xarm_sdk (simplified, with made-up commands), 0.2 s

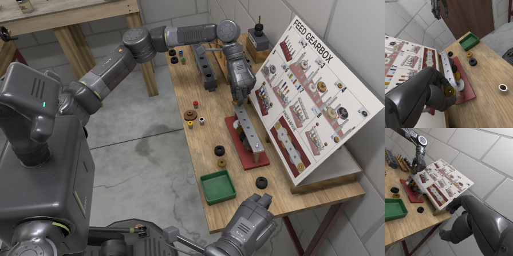R 517 -189 166, 37 34 -86, 64 58 50, 51, tips 15 14 124, 23 79 126, 6 79 125, -10 40 66, -21 39 59. L 590 250 109, 0 0 -100, -17 98 0, 13, tips 16 -29 124, 15 -67 125, 7 -45 62, -10 -43 56, -22 -42 51. Base. Camera 404 -448 782, 2 67 -74, 98 -14 -10
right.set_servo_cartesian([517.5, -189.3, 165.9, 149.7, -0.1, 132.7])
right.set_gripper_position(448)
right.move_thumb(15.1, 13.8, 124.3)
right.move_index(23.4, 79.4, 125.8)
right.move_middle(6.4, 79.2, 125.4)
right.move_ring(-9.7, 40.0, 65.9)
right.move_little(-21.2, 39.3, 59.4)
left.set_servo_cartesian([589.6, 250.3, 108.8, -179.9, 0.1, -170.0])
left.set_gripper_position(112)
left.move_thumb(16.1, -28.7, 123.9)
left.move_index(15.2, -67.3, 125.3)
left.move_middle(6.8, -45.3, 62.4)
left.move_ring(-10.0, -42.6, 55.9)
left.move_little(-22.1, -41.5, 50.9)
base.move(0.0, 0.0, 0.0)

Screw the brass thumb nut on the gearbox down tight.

right.set_servo_cartesian([517.4, -189.1, 165.8, 149.8, 0.0, 132.7])
right.move_thumb(15.2, 14.5, 124.3)
right.move_index(23.4, 80.0, 125.0)
right.move_middle(6.4, 78.4, 125.3)
right.move_ring(-9.8, 39.9, 65.8)
right.move_little(-20.9, 39.1, 58.9)
left.set_servo_cartesian([588.9, 251.4, 108.7, -179.9, 0.0, -169.0])
left.set_gripper_position(124)
left.move_thumb(16.1, -27.1, 124.0)
left.move_index(15.2, -68.3, 125.4)
left.move_middle(6.8, -44.4, 62.9)
left.move_ring(-10.1, -42.8, 55.8)
left.move_little(-21.4, -41.7, 51.6)
base.move(-0.1, 0.0, 0.0)
